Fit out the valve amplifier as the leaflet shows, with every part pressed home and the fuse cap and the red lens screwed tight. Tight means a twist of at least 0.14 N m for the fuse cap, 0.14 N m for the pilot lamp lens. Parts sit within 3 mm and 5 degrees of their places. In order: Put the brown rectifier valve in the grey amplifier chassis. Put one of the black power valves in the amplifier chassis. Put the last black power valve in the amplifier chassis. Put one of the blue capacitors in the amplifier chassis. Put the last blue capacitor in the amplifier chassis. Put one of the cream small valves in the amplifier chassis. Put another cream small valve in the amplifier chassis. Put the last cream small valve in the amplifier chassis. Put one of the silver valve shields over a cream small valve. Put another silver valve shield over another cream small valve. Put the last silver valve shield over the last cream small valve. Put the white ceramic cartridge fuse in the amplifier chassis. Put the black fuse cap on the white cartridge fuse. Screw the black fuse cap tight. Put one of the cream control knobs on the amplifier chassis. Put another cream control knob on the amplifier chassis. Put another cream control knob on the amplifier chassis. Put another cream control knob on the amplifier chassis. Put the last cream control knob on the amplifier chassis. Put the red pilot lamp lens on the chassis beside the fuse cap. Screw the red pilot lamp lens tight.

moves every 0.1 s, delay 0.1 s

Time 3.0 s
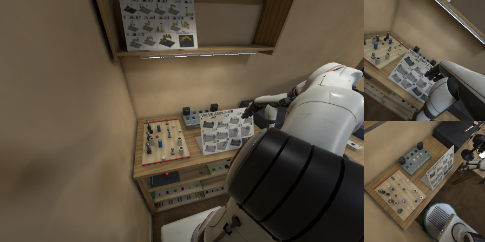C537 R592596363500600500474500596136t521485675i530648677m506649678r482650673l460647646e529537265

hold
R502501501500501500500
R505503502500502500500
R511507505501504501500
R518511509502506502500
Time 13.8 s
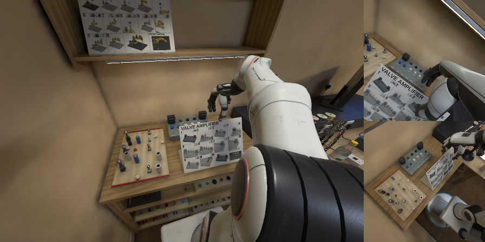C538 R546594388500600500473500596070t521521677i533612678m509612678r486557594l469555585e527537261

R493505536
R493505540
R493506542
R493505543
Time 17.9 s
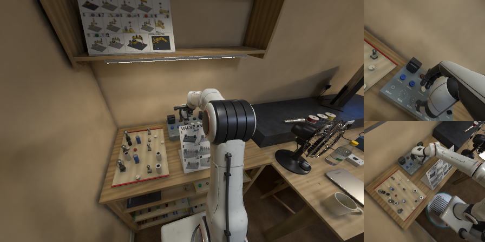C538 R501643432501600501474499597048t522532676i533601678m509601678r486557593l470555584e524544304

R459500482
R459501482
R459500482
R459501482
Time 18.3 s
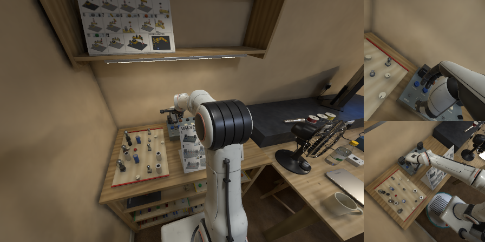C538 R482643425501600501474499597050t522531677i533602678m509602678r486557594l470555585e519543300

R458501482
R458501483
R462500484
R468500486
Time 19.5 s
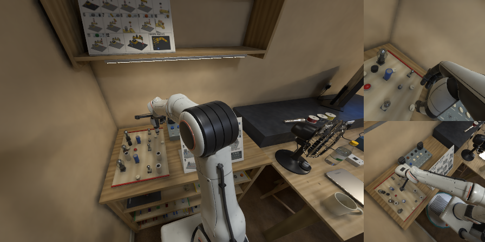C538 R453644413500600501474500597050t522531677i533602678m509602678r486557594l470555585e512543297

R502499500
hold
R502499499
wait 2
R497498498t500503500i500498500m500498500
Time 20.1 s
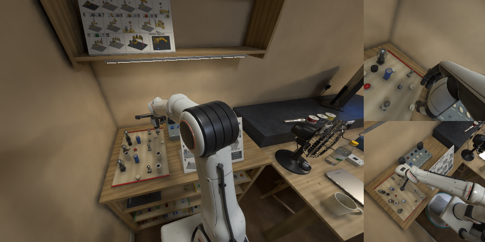C538 R454644413500600501474500597050t522531677i533602678m509602678r486557594l470555585e512543297

R493498495500502501500i500499500m500499500r500500499l500500499
R485498490499503503500t500510498i500496499m500496499r500500497l500501497
R478498486499504504500t500501500i500499500m500499500r500500499l500501500
R472498484500506505500t500506499i500497500m500497499r500500499l500500499
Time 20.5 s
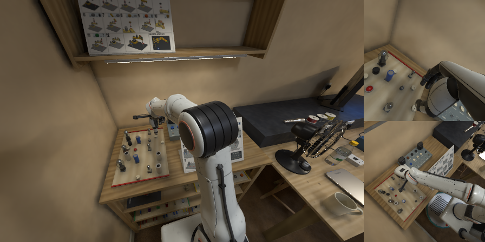C538 R450644411498600500476500597044t522535676i533600678m509600678r486557593l470556584e511543296

R467498481500507506500t500496501i500500501m500500501r500500502l500499502
R465498480499507506500
R465497481499507506500
R465497481499507506500
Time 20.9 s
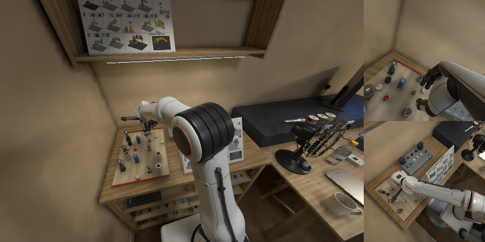C538 R435643404490600500486499599043t522535676i533599678m509599678r486557594l469555585e508542294

R464498480499507506500
R464500480499507506500
R466502480499507505500
R466505479500507505500
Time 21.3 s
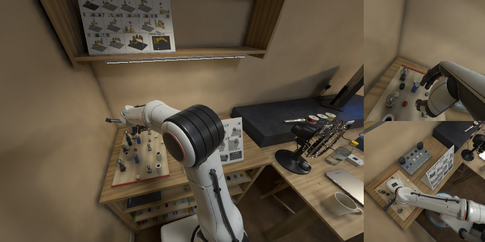C538 R419643396482598500498499600044t522534677i533599678m509599678r486557594l469555585e503543293

R468508479500507504500
R472509481500506503500
R477508484500505502500
R485507488500503502500
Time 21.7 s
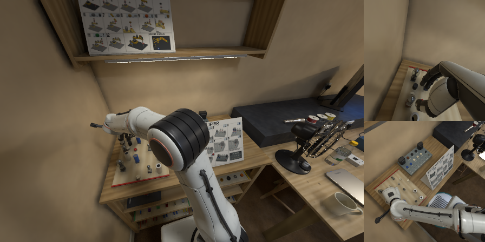C538 R405646388477597503508499600044t522534677i533599678m509599678r486557594l469555585e496546292

R491504493500502502500
R497501497
hold
hold
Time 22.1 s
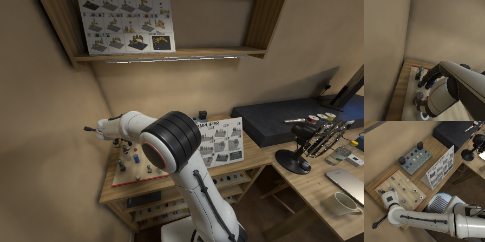C538 R400649385475597504512499599044t522534677i533599678m509599678r486557594l469555585e493547292

hold
R501501500
R501504500
R501509501
R500514501
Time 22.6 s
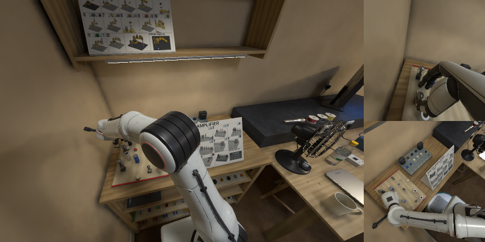C538 R399650385475597503512500599044t522534677i533599678m509599678r486557594l469555585e493547293

R499519501
R500522500500500500500
R501520500
R501516500
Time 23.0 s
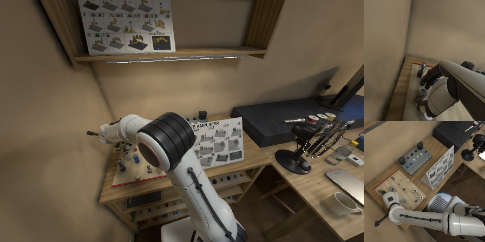C538 R399658386475597503512500599044t522534677i533599678m509599678r486557594l469555585e490549295

R501510499
R501506499
hold
R502500499
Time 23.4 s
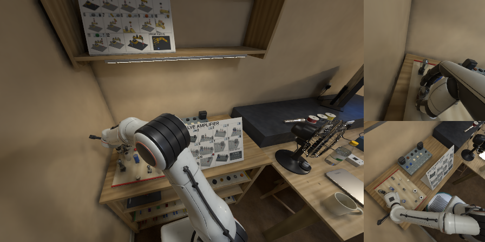C538 R399663386475597503512500599044t522534677i533599678m509599678r486557594l469555585e488551296

hold
hold
Rt500503500i500496500m500497500
Rt500505500i500494500m500495500
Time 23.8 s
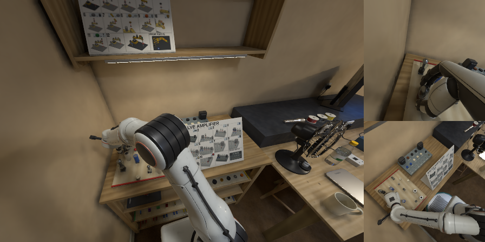C538 R399664385475597503512500599044t522534677i533599678m509599678r486557594l469555585e488551296

Ri500494500m500494500
Rt499504500i500494500m500494500
Rt499504500i500494500m500494500
Rt500504500i500494500m500494500
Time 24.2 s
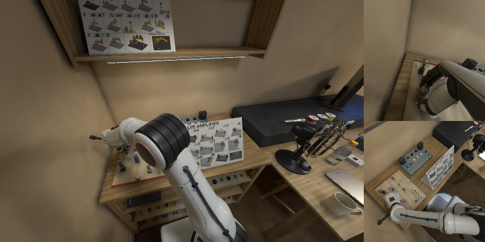C538 R399664385475597503512500599031t521539677i533591678m509592678r486557594l469555585e488551296

Rt500504500i500494500m500494500
Rt500499500i500494500m500499500
Rt500499500i500494500m500500499
Rt500501500i500498500m500498499
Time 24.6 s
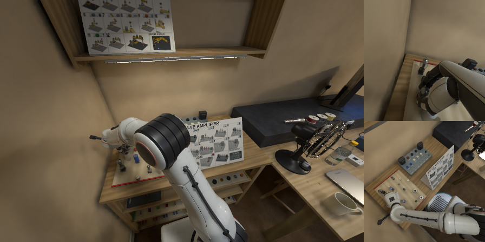C538 R399664386475597503512500599024t521541677i534585679m509589679r486557594l469555585e488551296

Rt501508499i500498499m500495499r500500498l501501499
Rt501513497i499497498m500494498r500500496l501501496
Rt501513497i499495498m500493498r500500496
Ri499494498m500492497r500500496l501501496
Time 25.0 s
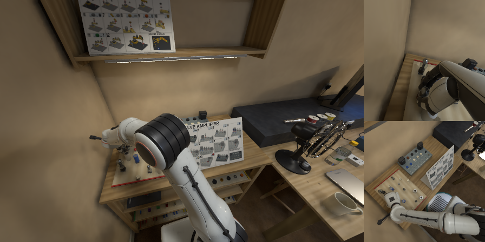C538 R399664385475597503512500599021t521543677i534583678m509588678r486557591l470556582e488551296

Rr500500496l501501496
Rr500500496
R501496500r500501496l500501497
R501492500r500501496l500501497
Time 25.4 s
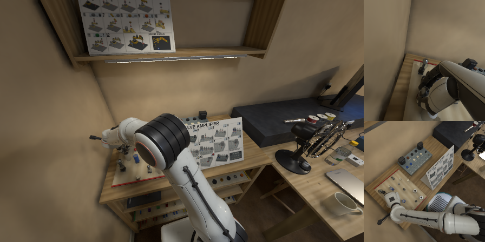C538 R399664385475597503512500599021t521543677i534582678m509588678r486557586l470557578e488551296

R501486500
R501481499t501512497i499495499r500501496l500501497
R502476500t501513497l500501497
R504475501t501512497r499501497
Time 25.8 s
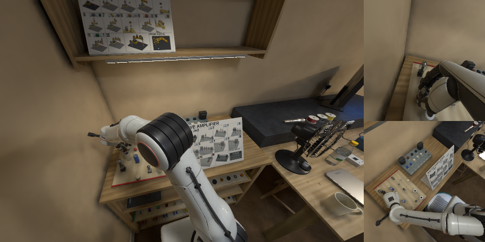C538 R399658386475597503512500599021t521543677i534582678m509588678r486558582l469558574e489550295

R509480505r499502498
R515485510
R518490512
R517493511
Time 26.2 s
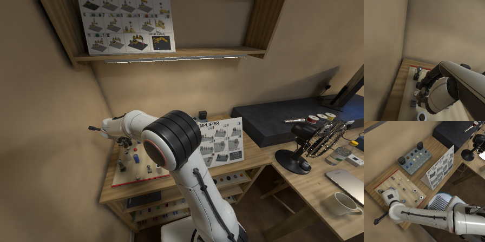C538 R403650389475597503512500599021t522543677i534582678m509588678r486560580l469559573e493547294

R512495507t501513497i499495498r500502499
R508497504t501512497
hold
hold
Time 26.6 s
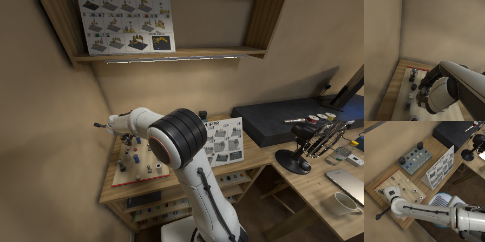C538 R407649392475597503512500599021t522543677i534582678m509588678r486561579l469559572e496546294

hold
R500500498
R498501497
R494502494
R491503492
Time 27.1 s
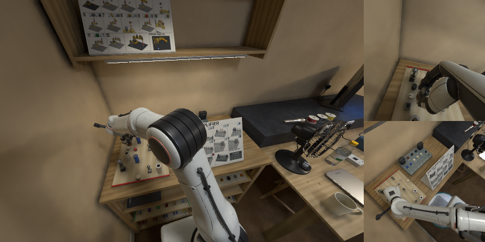C538 R407649391475597503512500599021t522543677i534582678m509588678r486561579l469559572e496546294

R487505489
R486507488
R489510490
R493514493
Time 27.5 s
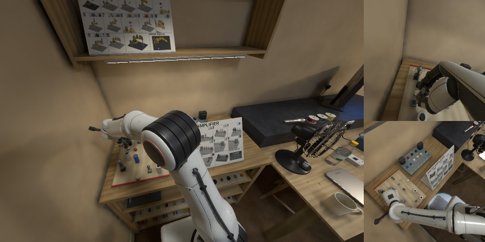C538 R401652387475597503512500599021t522543677i534582678m509588678r486561579l469559572e493548294

R497515496
R499513498
R501509499
R501506499
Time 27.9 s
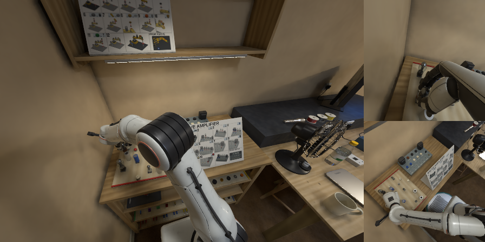C538 R399658386475597503512500599021t522543677i534582678m509588678r486561579l469559572e490549295

hold
hold
hold
R502500499
R502502499
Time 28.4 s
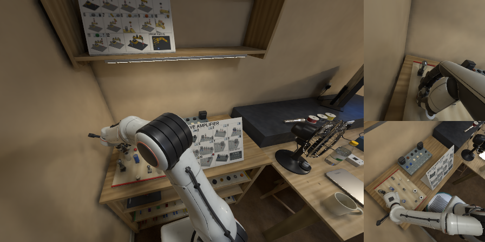C538 R399660385475597503512500599021t522543677i534582678m509588678r486561579l469559572e489550295

R501503500
R501503500
R501503500
R501504499
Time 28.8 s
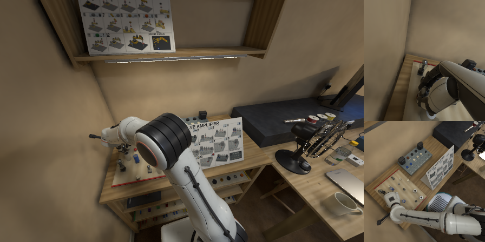C538 R399662386475597503512500599021t522543677i534582678m509588678r486561579l469559572e489550296

R501504499
R501504499
R501502499
R501499499
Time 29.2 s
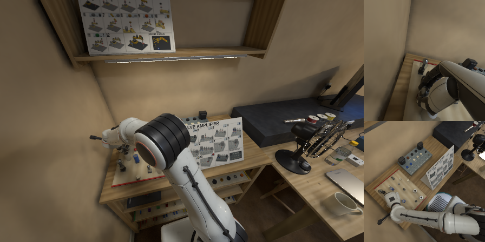C538 R399664386475597503512500599021t522543677i534582678m509588678r486561579l469559572e488551296

Rt501514496
hold
hold
hold
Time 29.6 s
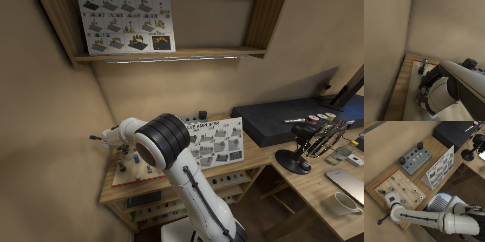C538 R399664386475597503512500599021t522543677i534583678m509588678r486561579l469559572e488551296

hold
Rt501512497
Rt500505499i499498499m500497499
Rt500499500i500501500m500501500
Ri500501500
Rt500498500i500502500m500502500
Rt500498500i500502500m500502500
Rt500496500i500504500m500504500
Rt500492500i500513500m500508500r500498506l501497504
Ri500513500m500508500r500498505l501497508
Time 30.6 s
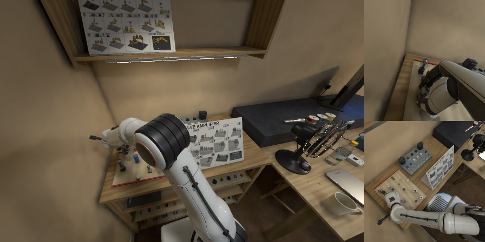C538 R399664385475597503512500599027t522540677i534585678m509591679r486561579l469559572e488551296

Rt500496500r500497509l500499506
Rm500502499r500499506l500499503
Rr500500505l500500502
Rr500500503l501500502
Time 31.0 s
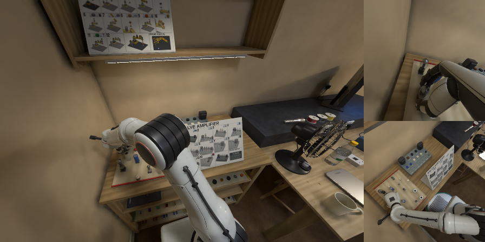C538 R399664385475597503512500599045t522533677i534599678m509599678r486558588l469556579e488551296

Rr500500503l501500502
Rl501500502
R501496499r500499502l500500503
R501493499r500499502l500500502
R501488499l500499502
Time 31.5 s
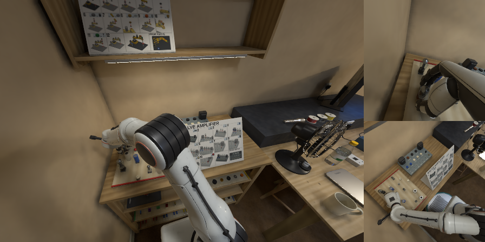C538 R399664385475597503512500599045t521533677i534599678m509599678r486558592l470556583e488551296

R501483500
R501479500500499500500
R501476500
R501481500500495499500
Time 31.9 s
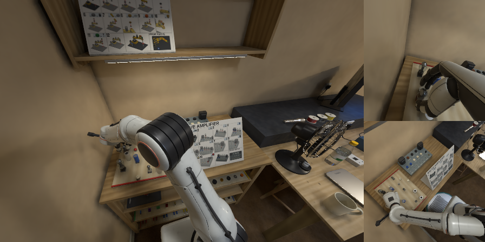C538 R399658385475597503512500599045t522533677i534599678m509599678r486557594l470555585e490549295

R501487500501490498500
R501494500501488497500
R501497500501486497500
R501497501501485497500
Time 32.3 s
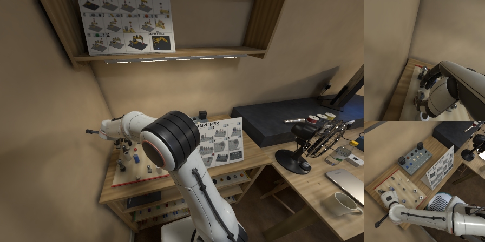C538 R399652386477597502502499600045t522533677i534599678m509599678r486557594l470555585e493547294

R501497500501485497500
R500497500501486497500
R501497500500486497500
R501497500500485497500
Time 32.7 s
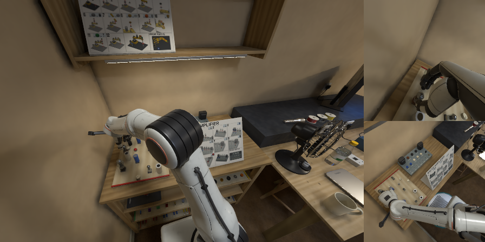C538 R399651386483599498477498597045t522533677i534599678m509599678r486557594l470555585e494547295

R501497500501485497500
R501498500501485497500
R501498500501485497500
R501498500501486498500
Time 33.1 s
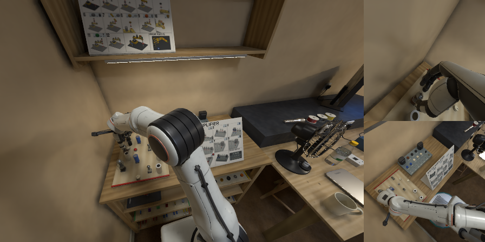C538 R399651386489599496458499591045t522533677i534599678m509599678r486557594l470555585e495547296

R501499500501486498500
R501500499501485499500
R501500499501485499500
R502499499501485499500
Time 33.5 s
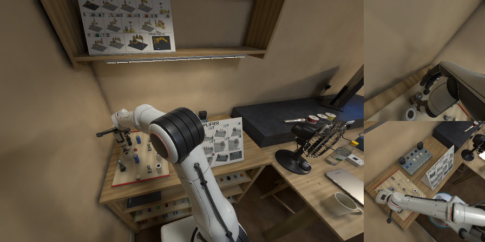C538 R399651386494600496437499577045t522533677i534599678m509599678r486557594l470555585e496548298

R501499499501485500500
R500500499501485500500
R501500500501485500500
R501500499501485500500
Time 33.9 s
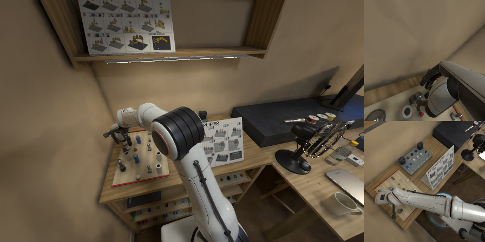C538 R399651386497600498421499561045t522533677i534599678m509599678r486557594l470555585e496549301

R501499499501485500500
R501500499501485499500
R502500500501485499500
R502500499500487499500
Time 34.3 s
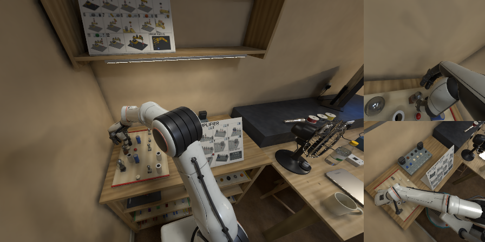C538 R399651385498600499410499544045t522533677i534599678m509599678r486557594l470555585e495551304

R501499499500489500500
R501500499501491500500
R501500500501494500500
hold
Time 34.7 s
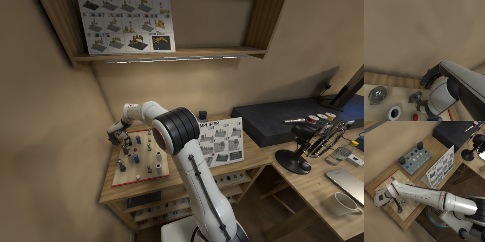C538 R399652385500600501403500524045t522533677i534599678m509599678r486557594l470555585e494553307

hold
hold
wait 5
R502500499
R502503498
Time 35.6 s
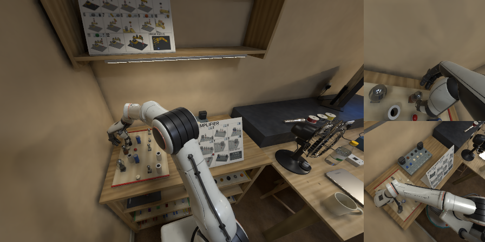C538 R399652386500600501403500523045t522533677i534599678m509599678r486557594l470555585e494553308

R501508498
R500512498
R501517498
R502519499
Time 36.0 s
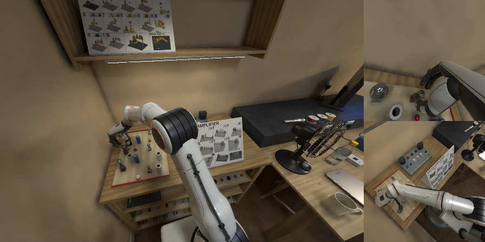C538 R399656385500600501403500522045t522533677i534599678m509599678r486557594l470555585e494554308

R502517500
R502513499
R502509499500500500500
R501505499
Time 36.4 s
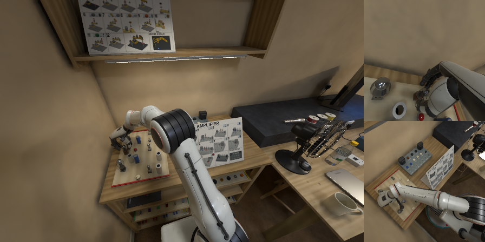C538 R400663385500600501403500522045t522533677i534599678m509599678r486557594l470555585e492556310

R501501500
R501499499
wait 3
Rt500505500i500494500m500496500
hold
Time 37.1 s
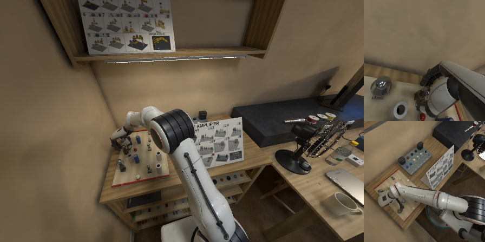C538 R400665385500600501403500522045t522533677i534599678m509599678r486557594l470555585e492556310

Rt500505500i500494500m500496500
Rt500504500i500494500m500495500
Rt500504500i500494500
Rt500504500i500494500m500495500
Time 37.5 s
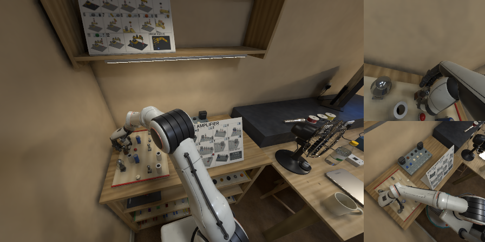C538 R400665385500600501403500522034t522538677i534593678m509595678r486557594l470555585e492556310

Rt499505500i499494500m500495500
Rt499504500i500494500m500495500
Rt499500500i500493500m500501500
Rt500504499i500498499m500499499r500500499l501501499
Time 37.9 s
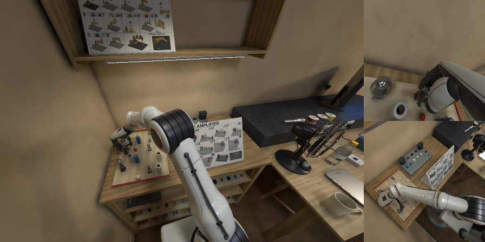C538 R400665385500600501403500522023t521543677i534585679m509589678r486557594l470555585e492556310

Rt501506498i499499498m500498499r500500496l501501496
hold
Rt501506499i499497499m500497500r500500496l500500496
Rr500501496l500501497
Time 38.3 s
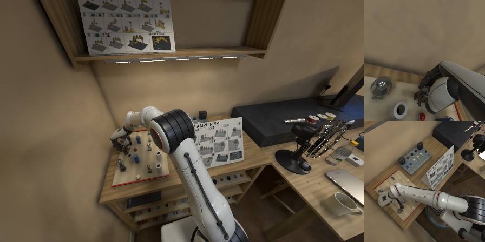C538 R400665385500600501403500522022t521544676i534585678m509590678r486557591l470556582e492556310

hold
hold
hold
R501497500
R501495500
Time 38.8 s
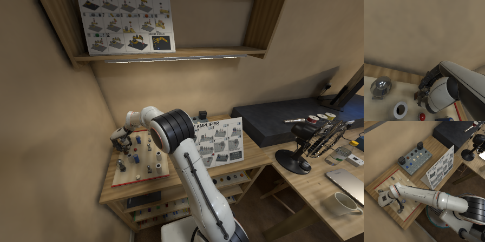C538 R400665385500600501403500522022t521544677i534584678m509589678r486558587l470557579e492556310

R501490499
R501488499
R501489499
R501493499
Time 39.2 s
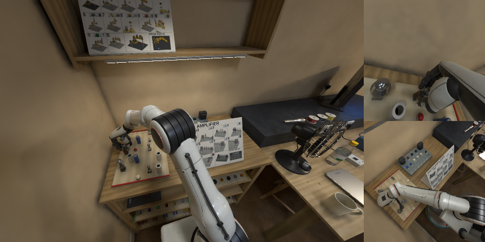C538 R400661385500600501403500522022t521544677i534584678m509589678r486558587l470557579e493555309

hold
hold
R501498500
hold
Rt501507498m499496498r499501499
